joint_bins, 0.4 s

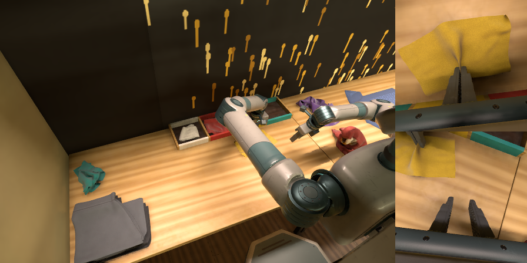R joints 61 42 -74 136 51 -101 78, 499 -173 106, 34 0 -94, 12 -99 5, 36. L joints 90 5 -119 72 102 -63 -118, 650 -11 20, -4 0 -100, 3 100 0, 3. Torso joints 735. Base. Camera -116 633 1097, 63 -25 -73, -37 -93 -1

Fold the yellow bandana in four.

128 128 128 128 128 128 128 71 124 125 132 112 130 123 116 0 128 128 128 128
